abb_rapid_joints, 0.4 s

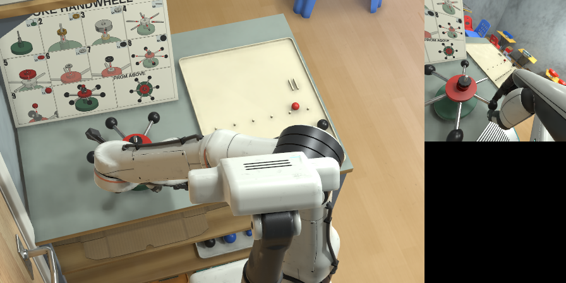R joints -48 1 130 -61 82 115, 401 177 985, 7 3 -100, 36 -93 0, 10, tips 20 44 176, 22 88 178, 10 64 89, -14 61 79, -31 59 72. Torso joints 540. Base. Camera -351 344 2333, 51 -19 -84, -30 -95 3
MoveAbsJ [-48.3,1.3,129.7,-60.7,81.7,115.1], vmax, fine, tool0;
g_MoveTo 10.3;
Set_thumb [20.0,44.3,176.0];
Set_index [21.7,88.1,178.3];
Set_middle [9.6,63.7,88.7];
Set_ring [-14.2,61.0,79.3];
Set_little [-31.0,59.3,72.1];
Set_torso [539.9];
Set_base [0.0,0.0,0.0];

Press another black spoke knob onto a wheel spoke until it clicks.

MoveAbsJ [-48.9,0.1,130.9,-60.8,81.5,115.6], vmax, fine, tool0;
g_MoveTo 0.0;
Set_thumb [23.6,49.2,175.2];
Set_index [22.7,82.1,177.3];
Set_middle [9.6,63.7,91.7];
Set_ring [-14.2,60.0,81.3];
Set_little [-30.0,58.3,74.1];
Set_base [0.3,0.0,0.0];
